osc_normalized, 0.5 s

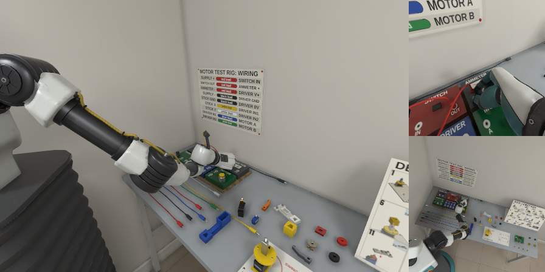R 367 -677 54, 66 -11 -75, -15 -99 1, 0, tips 17 38 124, 16 56 126, 7 45 63, -10 43 56, -22 42 51. Base. Camera -459 -511 580, 91 -7 -41, -11 -99 -7

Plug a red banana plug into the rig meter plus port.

[0.003, -0.005, -0.015, 0.000, 0.000, 0.000, 1.00, 0.002, -0.009, 0.010, 0.000, 0.000, 0.000, 0.000, 0.006, -0.005, 0.000, 0.000, 0.000, 0.000, 0.000, 0.000, -0.002, 0.001, -0.001]
